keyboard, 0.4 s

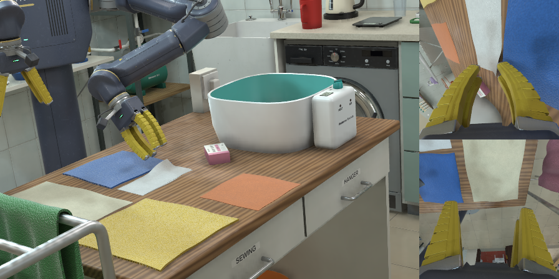R -512 398 1674, 0 100 0, -75 0 -66, 110. L -211 579 1809, 51 77 -39, -61 64 47, 35. Camera 634, -3 30 95, 99 10 0

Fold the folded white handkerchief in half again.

L> a1 r18 s14 i2 q14 j10 z13
